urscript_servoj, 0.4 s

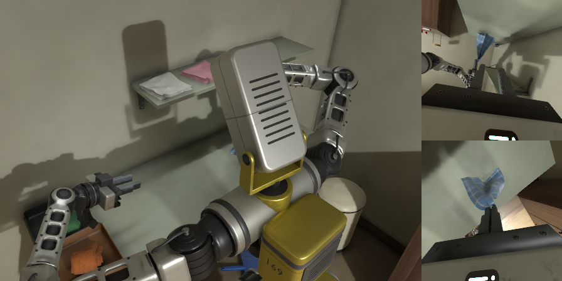R joints 132 60 -107 119 -71 109 82, 346 -294 256, 0 -24 -97, -45 -86 22, 2. L joints 75 78 -78 111 155 -54 -78, 398 173 220, 9 -95 -31, 100 9 0, 30. Torso joints 323. Base. Camera -303 468 917, 61 -52 -60, -65 -76 0
servoj([2.2982, 1.0547, -1.8710, 2.0715, -1.2433, 1.9106, 1.4332]) # right
rq_move(250) # right
servoj([1.3111, 1.3679, -1.3550, 1.9459, 2.7012, -0.9390, -1.3554]) # left
rq_move(186) # left
set_torso([0.323])
set_base([0.000, 0.000, 0.0000])

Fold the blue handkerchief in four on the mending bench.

servoj([2.3840, 0.8957, -1.9294, 1.9664, -1.0902, 1.8447, 1.7265]) # right
rq_move(243) # right
